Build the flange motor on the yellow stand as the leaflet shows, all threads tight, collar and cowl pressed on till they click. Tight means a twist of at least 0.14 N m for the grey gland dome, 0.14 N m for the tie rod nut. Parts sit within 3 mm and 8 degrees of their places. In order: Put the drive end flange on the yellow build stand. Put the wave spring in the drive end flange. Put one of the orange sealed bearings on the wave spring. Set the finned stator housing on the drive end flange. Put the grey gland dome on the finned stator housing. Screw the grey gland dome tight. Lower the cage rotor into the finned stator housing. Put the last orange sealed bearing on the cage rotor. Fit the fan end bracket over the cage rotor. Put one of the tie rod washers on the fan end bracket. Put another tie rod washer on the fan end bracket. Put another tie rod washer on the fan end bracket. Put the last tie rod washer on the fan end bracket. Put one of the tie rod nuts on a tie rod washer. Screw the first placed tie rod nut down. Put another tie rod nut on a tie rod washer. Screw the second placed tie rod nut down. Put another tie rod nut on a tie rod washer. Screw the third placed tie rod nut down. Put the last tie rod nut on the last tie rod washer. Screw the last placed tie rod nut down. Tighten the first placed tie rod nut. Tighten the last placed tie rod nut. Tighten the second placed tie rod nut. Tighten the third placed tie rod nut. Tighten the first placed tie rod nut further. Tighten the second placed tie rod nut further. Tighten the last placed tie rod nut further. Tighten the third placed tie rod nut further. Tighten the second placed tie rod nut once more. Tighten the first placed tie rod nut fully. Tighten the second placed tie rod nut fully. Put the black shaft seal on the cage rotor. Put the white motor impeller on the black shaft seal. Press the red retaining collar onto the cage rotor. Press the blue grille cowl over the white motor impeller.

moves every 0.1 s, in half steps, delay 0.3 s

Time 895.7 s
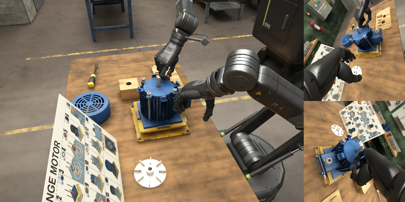C539 R513629443494599508438502422002t516535606i520559608m506545563r490543556l478542551e542571537 L531611375498600503572504431060t515490625i521416626m504416625r487415622l472413609e613601347

hold
R512502497500502500500
hold
hold
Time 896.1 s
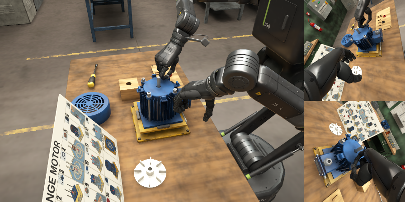C539 R513629443494599509435503424002t517535606i520559608m506545563r490543556l478542551e542571537 L531611375498600503572504431060t515490625i521416626m504416625r487415622l472413609e613601347

R511502496499502498500
R511502496499504498500
R512502497500506500500e497496488
R512502497502506499500
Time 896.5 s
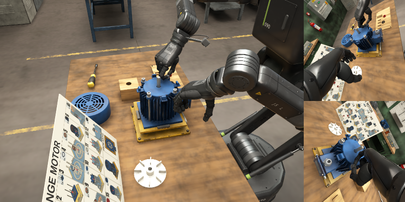C539 R513629443494599509434503425002t517535606i520559608m506545563r490543556l478542551e542571537 L531611375498600503572504431060t515490625i521416626m504416625r487415622l472413609e613601347

R511502498502504499500
hold
hold
R511504498499502498500
